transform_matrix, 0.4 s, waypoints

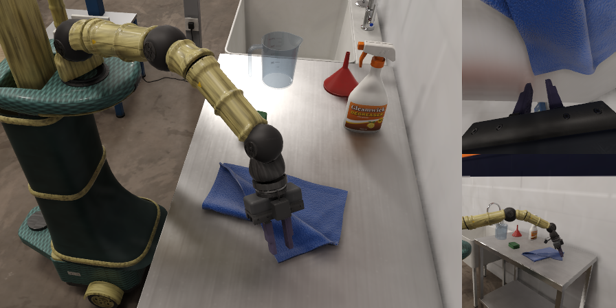R 668 -476 49, 24 -40 -88, 86 51 1, 27. Camera 650 -1036 823, -11 72 -68, 99 15 0
matrix: -0.444 0.862 0.243 0.668 0.764 0.506 -0.399 -0.476 -0.467 0.008 -0.884 0.049; gripper: 0.027

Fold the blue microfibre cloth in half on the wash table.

matrix: -0.434 0.866 0.248 0.670 0.760 0.500 -0.416 -0.480 -0.484 0.008 -0.875 0.018
